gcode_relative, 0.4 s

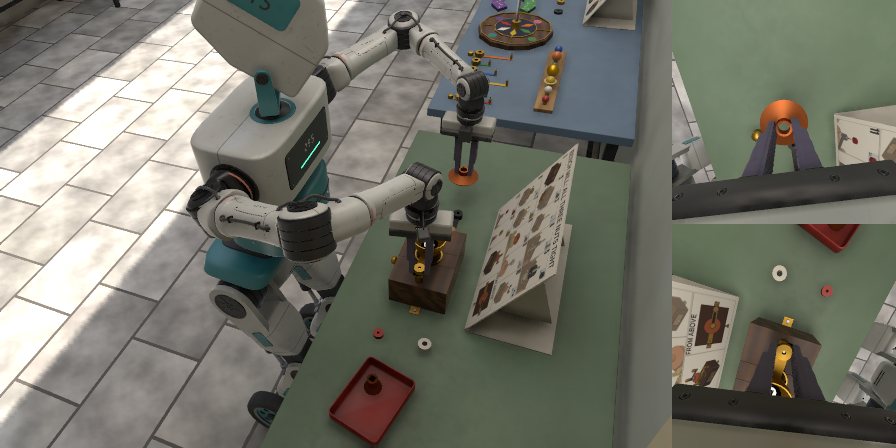R 431 -71 129, 0 0 -100, -98 -19 0, 23. L 436 324 107, 0 0 -100, 100 1 0, 25. Base. Camera 650 -856 1093, -33 62 -71, 92 39 -8

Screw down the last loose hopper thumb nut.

T1 G91 G1 X0.2 Y-0.1 Z-0.4 A0.0 B0.0 C0.8 S38.1
T2 G91 G1 X0.0 Y0.0 Z0.0 A0.0 B0.0 C0.0 S13.7
